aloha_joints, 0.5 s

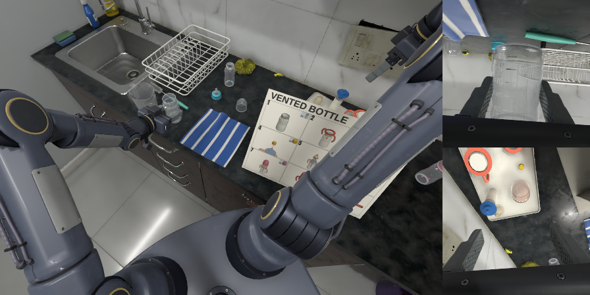R joints 54 19 -9 57 7 84 -79, 325 -654 302, 23 7 -97, -27 96 0, 83. L joints -12 59 -4 97 -56 -37 13, 598 -65 104, 55 -74 -38, 80 59 0, 56. Torso joints 578. Base. Head -23 59. Camera 36 -28 716, 47 -20 -86, -39 -92 0
[-0.205, 1.028, -0.065, 1.686, -0.975, -0.651, 0.233, 0.51, 0.937, 0.326, -0.149, 1.003, 0.127, 1.458, -1.375, 0.76, 0.578, 0.000, 0.000, 0.000, -0.398, 1.029]

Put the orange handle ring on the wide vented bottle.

[-0.184, 1.171, -0.096, 1.612, -0.942, -0.724, 0.178, 0.42, 1.072, 0.535, -0.156, 0.861, 0.204, 1.392, -1.464, 0.76, 0.578, 0.000, 0.000, 0.000, -0.396, 1.028]
